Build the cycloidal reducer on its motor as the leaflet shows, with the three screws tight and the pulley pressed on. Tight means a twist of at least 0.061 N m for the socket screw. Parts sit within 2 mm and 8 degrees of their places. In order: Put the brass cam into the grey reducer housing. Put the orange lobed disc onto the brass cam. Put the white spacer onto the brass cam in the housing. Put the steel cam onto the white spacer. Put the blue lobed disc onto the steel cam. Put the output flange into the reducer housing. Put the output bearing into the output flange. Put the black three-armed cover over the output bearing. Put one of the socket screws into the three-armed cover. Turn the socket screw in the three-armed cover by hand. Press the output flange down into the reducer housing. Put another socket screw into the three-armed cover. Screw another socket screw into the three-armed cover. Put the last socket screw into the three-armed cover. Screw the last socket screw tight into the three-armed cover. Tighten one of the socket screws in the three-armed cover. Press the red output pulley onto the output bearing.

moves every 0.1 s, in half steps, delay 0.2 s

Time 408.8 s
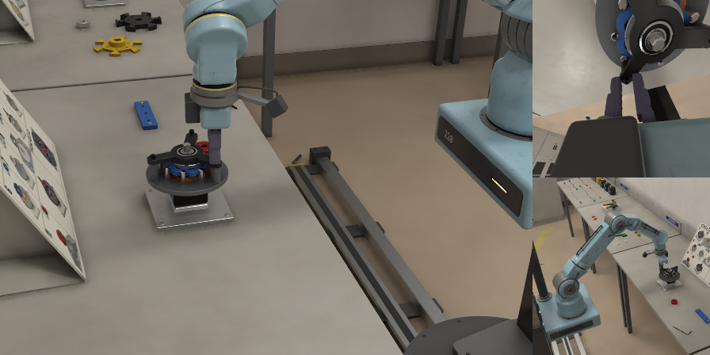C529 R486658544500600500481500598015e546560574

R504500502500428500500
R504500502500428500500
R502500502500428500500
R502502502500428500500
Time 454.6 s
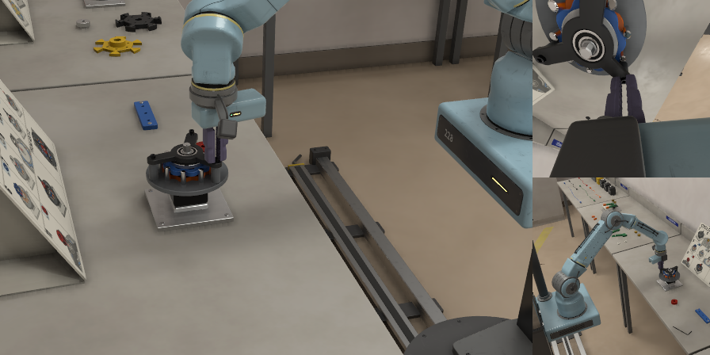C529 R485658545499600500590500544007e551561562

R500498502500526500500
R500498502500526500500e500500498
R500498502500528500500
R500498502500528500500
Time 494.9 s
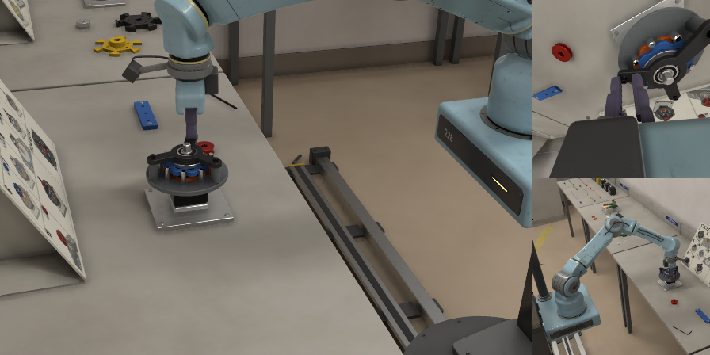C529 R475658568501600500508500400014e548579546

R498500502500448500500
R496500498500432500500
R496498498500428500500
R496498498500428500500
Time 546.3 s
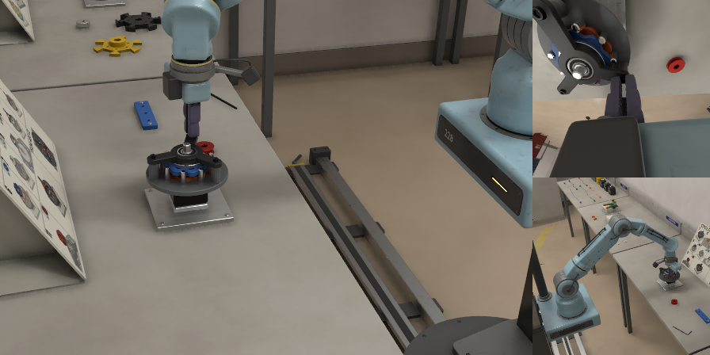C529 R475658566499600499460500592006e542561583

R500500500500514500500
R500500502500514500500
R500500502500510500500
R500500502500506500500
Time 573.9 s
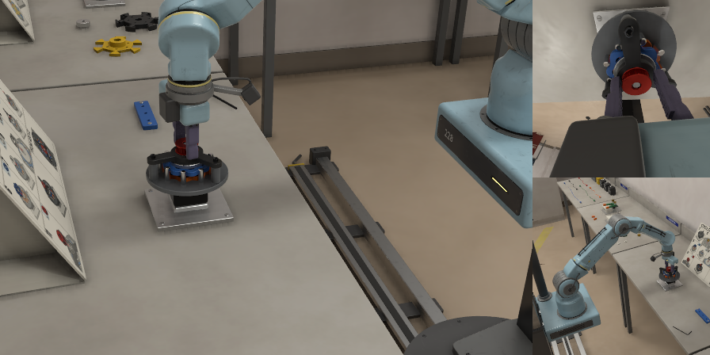C529 R476659549500600501455499589048e542565573

hold
R500498500
R500496498
R500494498
R502494498
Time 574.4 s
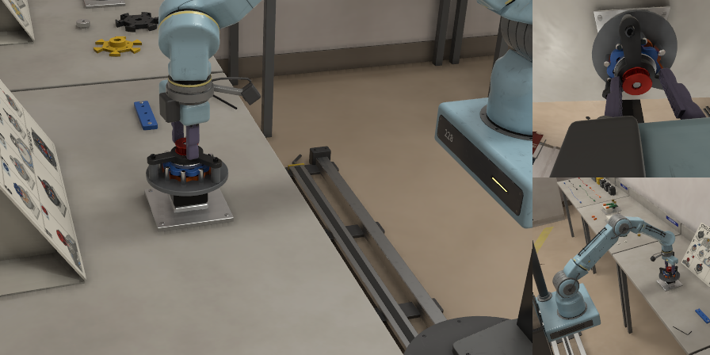C529 R476658549500600500455500589048e542565573

R502490498
R500486500
R500484500
R500484500
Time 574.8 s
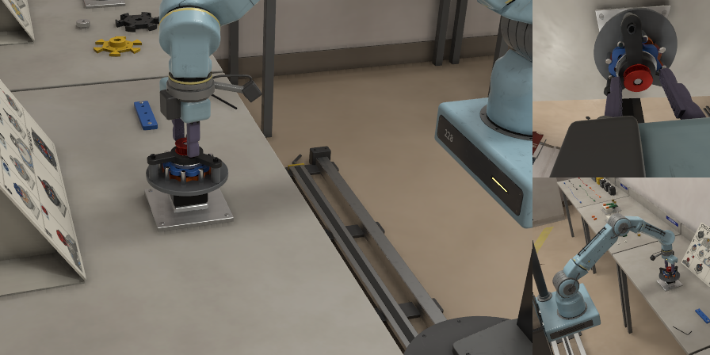C529 R477657548500600500455500589048e542564573

R500482498
R502480500
R509468509
R517456515
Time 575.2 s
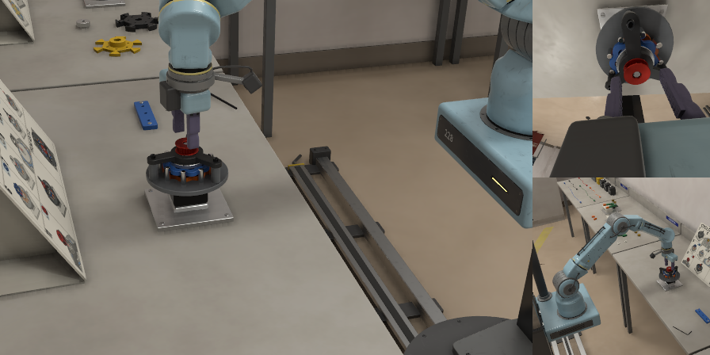C529 R477653548500600500455500589048e544563573

R523454517
R523456515
R521456515
R519460513
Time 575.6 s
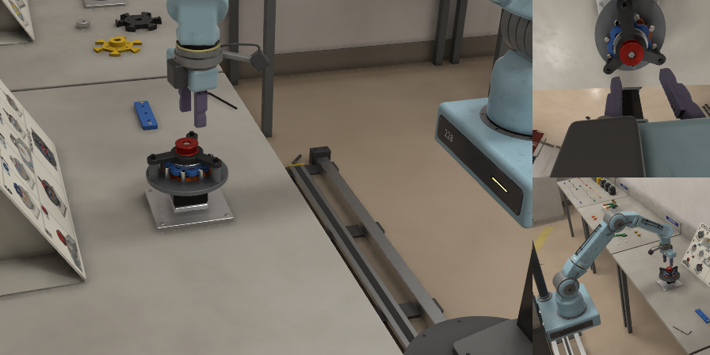C529 R481644551500600500455500589048e550554577

R512478507
R504494502
hold
R500500500
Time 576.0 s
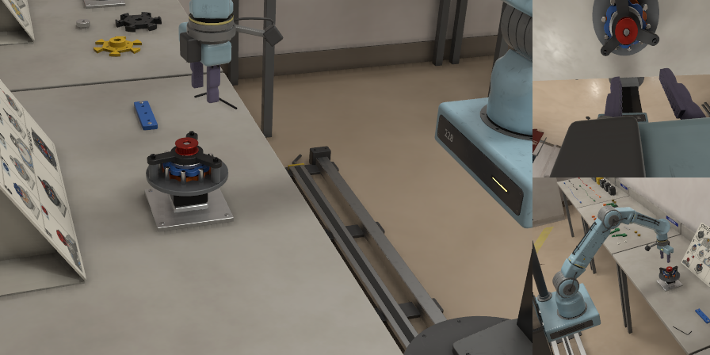C529 R484637553499600500455500589048e553550578

hold
hold
hold
hold
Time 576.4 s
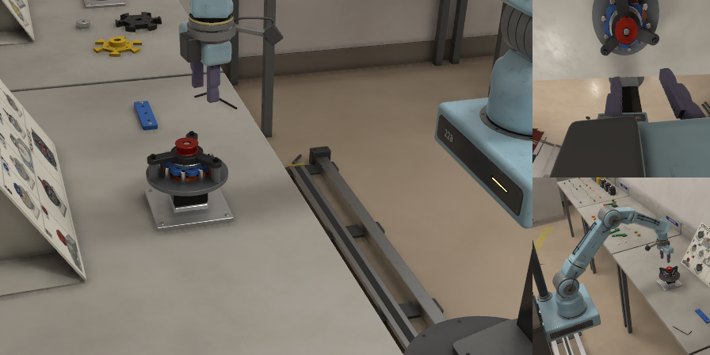C529 R484637553500600500455500589048e553550578

hold
hold
hold
hold
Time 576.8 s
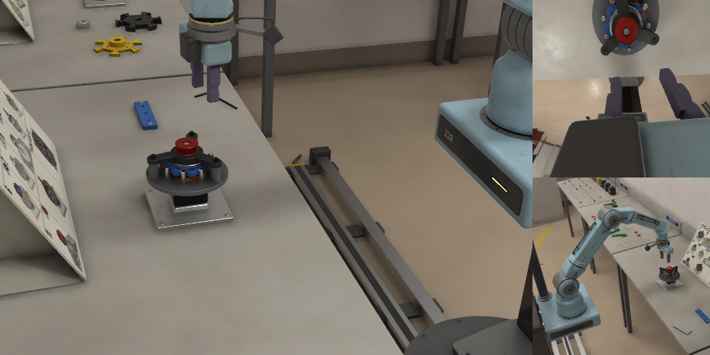C529 R484637553500600500455500589048e553550578

hold
hold
hold
hold
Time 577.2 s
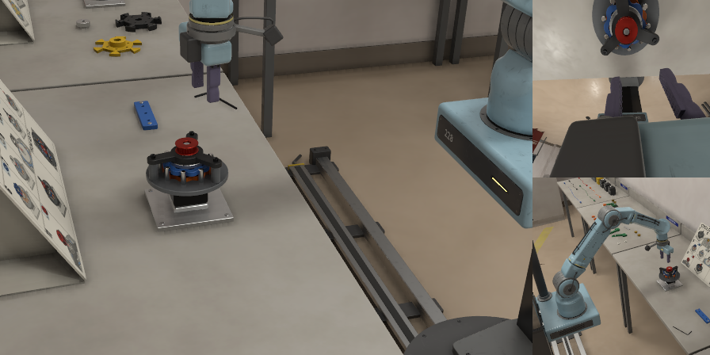C529 R484637553500600500455500589048e553550578

done
